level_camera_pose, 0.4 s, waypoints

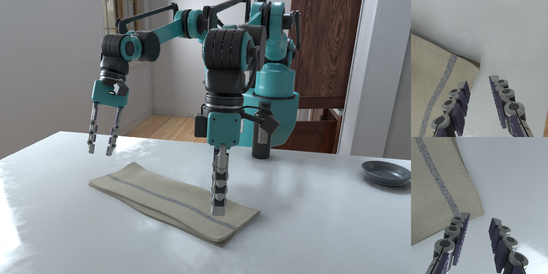R -259 284 740, -15 93 -34, -92 -26 -30, 30. L 28 285 492, -3 100 -8, 0 -8 -100, 30. Camera 1374, 1 32 95, 100 -2 0
R435571435485593466408474470030 L507571373497600492500492400030

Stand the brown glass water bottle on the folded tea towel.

R435570435485593466408474470030 L507570373497600492500492400030
